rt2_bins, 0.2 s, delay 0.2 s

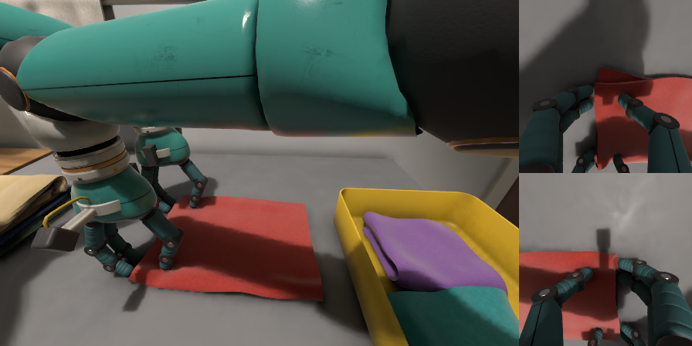R 392 179 799, 0 -9 -100, 1 100 -9, 35, tips 0 -27 145, 12 26 146, -12 25 147. L 527 184 799, 0 -9 -100, 1 -100 9, 35, tips 0 26 146, 12 -25 146, -12 -25 146. Base. Head 4 30. Camera 198 6 1060, 86 6 -50, 7 -100 0

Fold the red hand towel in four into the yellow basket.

0 128 128 128 128 128 128 184 128 128 128 128 129 128 128 129 128 128 128 128 128 128 128 182 128 128 128 128 127 129 128 127 128 128 128 128 128 128
